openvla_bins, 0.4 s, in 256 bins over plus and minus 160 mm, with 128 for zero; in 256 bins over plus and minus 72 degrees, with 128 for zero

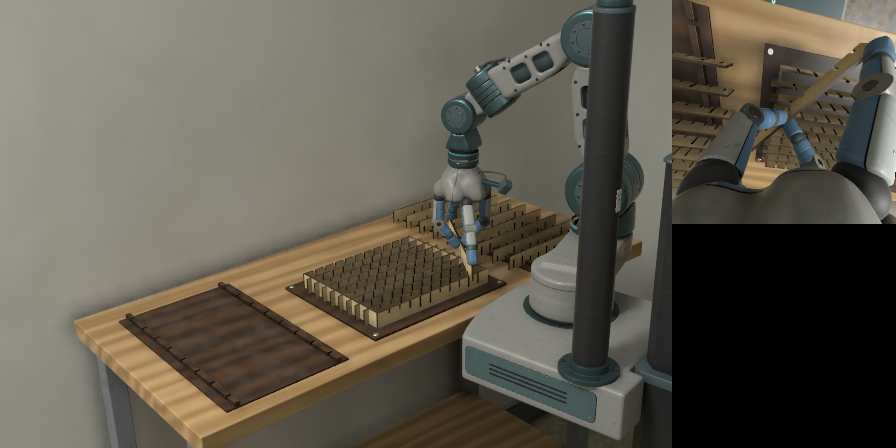R 250 32 1765, 3 93 37, -100 4 -3, 0, tips 0 -6 156, 117 0 144, 0 9 157, -117 0 144. Base. Camera 776, -4 -93 -37

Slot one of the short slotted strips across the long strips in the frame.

44 140 109 126 87 113 0 128 128 128 128 128 128 128 128 128 128 128 128 128 128 128
